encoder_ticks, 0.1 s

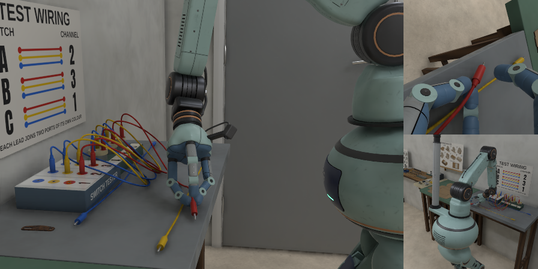R joints 0 41 121 67 48 -106, 338 170 27, -17 68 -71, 76 55 35, 20, tips 0 -8 147, 33 19 147, -7 4 146. Torso joints 278. Base. Camera 224 885 308, 13 -97 -22, -99 -14 0
2048,2517,3423,2805,2591,840,20,0,-8,147,33,19,147,-7,4,146,278,0,0,2048

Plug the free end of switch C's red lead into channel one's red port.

2102,2596,3373,2815,2738,773,19,0,-7,146,33,19,147,-6,4,146,278,0,0,2048
